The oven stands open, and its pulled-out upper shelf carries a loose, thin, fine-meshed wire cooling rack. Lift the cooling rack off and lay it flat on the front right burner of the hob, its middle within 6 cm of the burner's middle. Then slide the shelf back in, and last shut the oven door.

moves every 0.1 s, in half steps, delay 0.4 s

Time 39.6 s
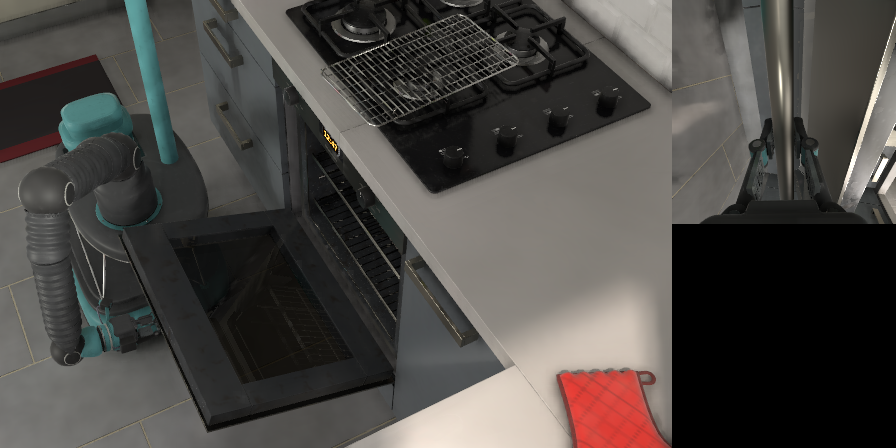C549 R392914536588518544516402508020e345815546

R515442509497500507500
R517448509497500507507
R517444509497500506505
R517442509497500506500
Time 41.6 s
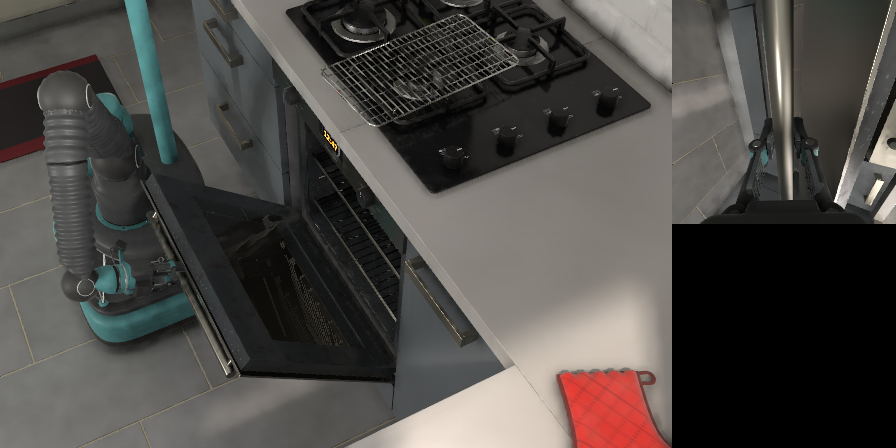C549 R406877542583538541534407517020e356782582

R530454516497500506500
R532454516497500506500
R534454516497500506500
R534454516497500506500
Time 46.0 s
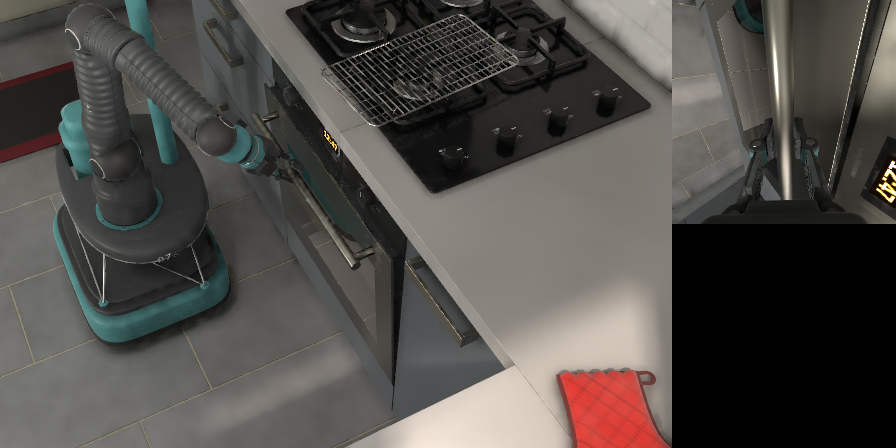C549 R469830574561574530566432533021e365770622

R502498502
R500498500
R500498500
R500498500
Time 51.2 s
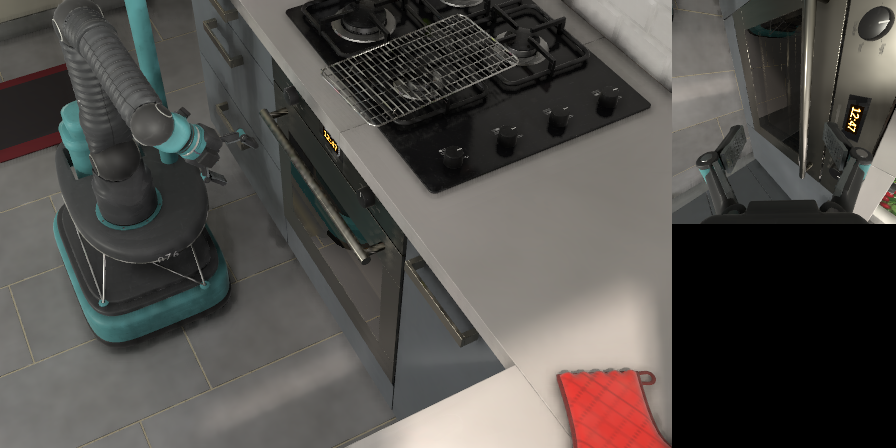C549 R442810561561574530566432533094e358770627

R500500500
hold
hold
hold
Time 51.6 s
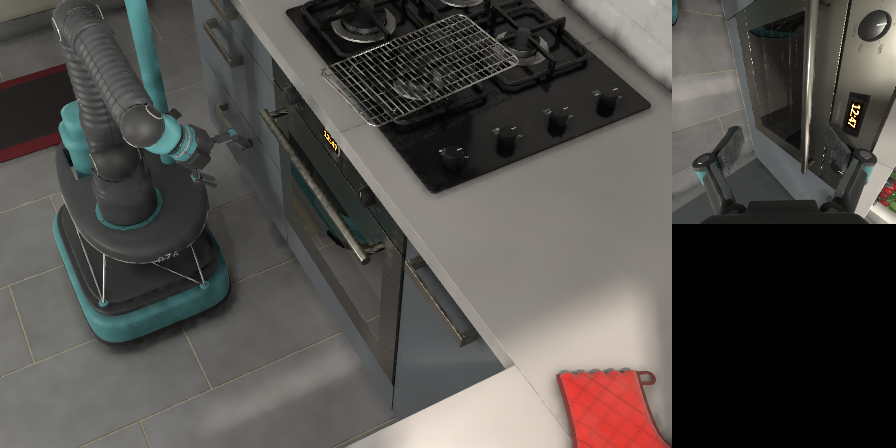C549 R439809559561573530566432533096e357770627

hold
hold
hold
hold
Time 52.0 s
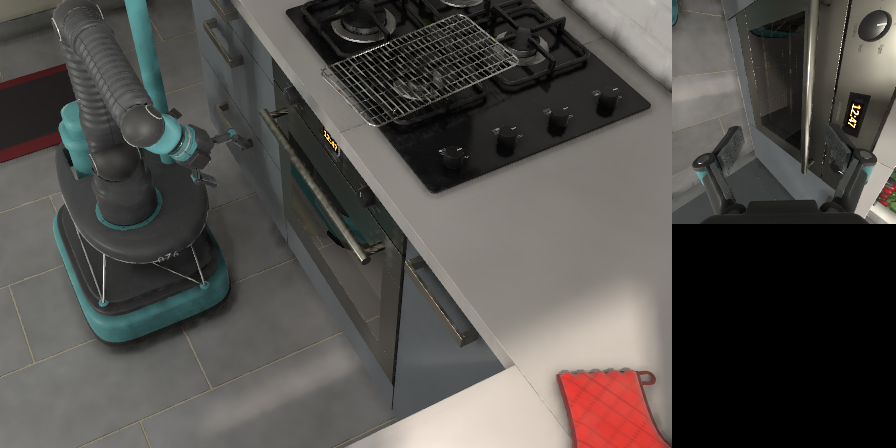C549 R439809559561574530566432533096e357770627

hold
hold
hold
hold
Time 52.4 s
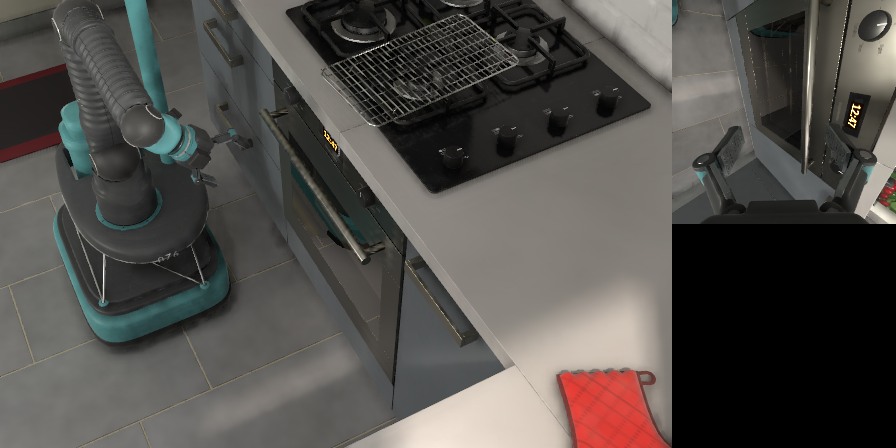C549 R439809559561574530566432533096e357770627

hold
hold
hold
hold
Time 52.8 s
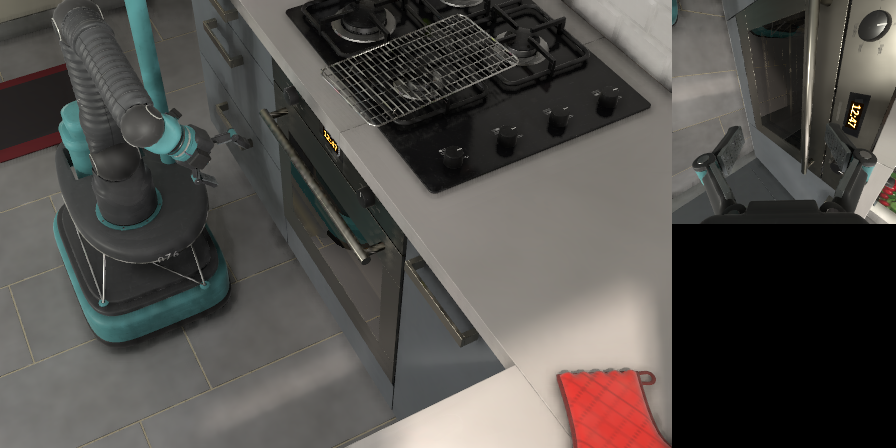C549 R439809559561574530566432533096e357770627

hold
hold
hold
hold
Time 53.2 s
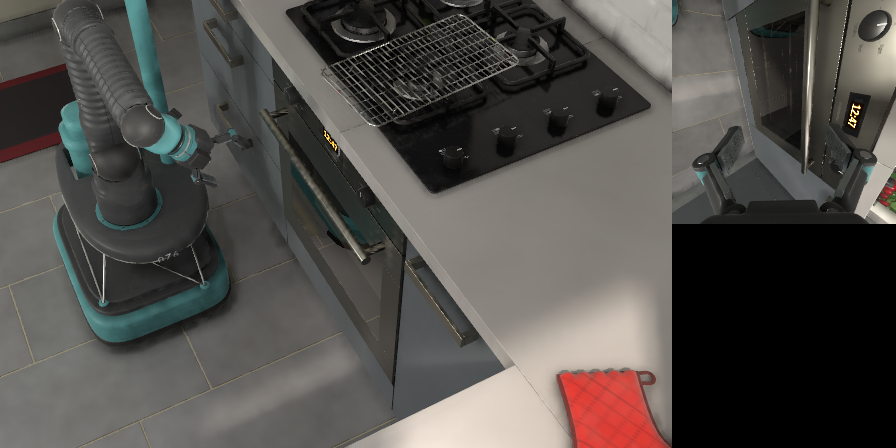C549 R439809559561574530566432533096e357770627

done
